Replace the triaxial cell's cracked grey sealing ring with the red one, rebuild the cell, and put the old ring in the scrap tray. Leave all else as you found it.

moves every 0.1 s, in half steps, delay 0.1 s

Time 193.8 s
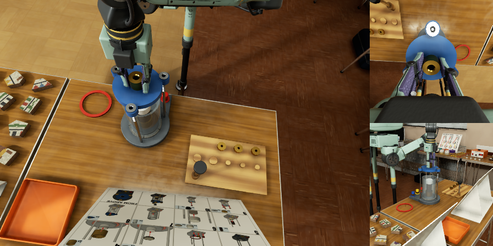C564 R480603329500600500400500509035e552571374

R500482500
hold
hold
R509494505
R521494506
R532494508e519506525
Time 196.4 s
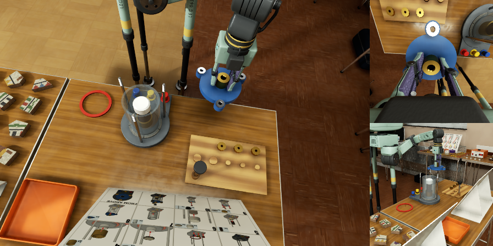C564 R537620342500600500400500509035e568581424

R499568502e507530508
R500570500
R500568500
R500570500
R502566501
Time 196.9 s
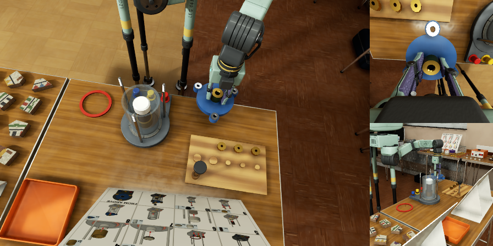C564 R537640342500600500400500509035e570590426

R500560500
R498548499
R497538500
R497528500
R499520502
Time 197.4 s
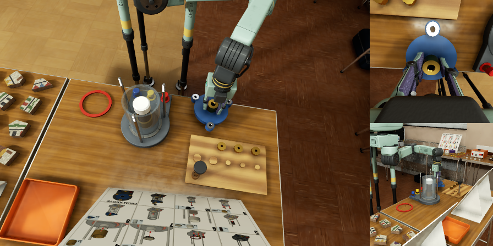C564 R537654342500600500400500509035e571598426

R499514502
R499512502
R500510500
R500510500
R500510500
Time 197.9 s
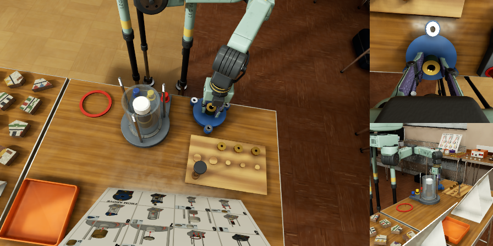C564 R537661342500600500400500509035e571601426

hold
R499502502
hold
hold
R499504502500500500521
R499502502
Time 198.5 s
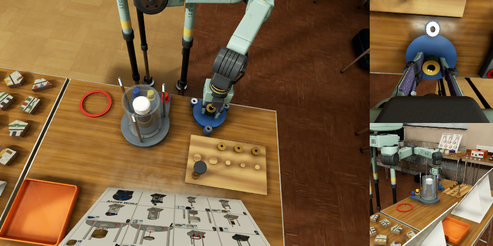C564 R537662342500600500400500509035e571602426

hold
hold
hold
hold
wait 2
R500488500
